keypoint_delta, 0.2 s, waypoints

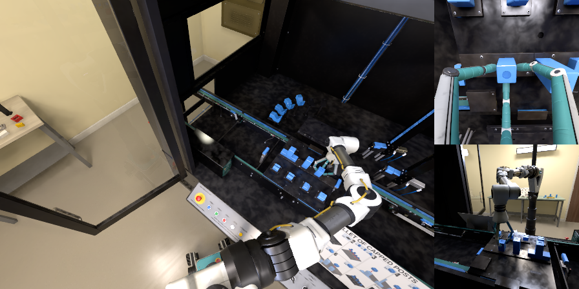R 660 1063 528, 0 100 0, -33 0 94, 38, tips 0 -28 199, 24 14 199, -18 9 198. Base. Camera 1277, -1 82 57, 100 1 0

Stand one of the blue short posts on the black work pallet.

R500500500502499494498499506t500495500i504502500m495503501 B500500500
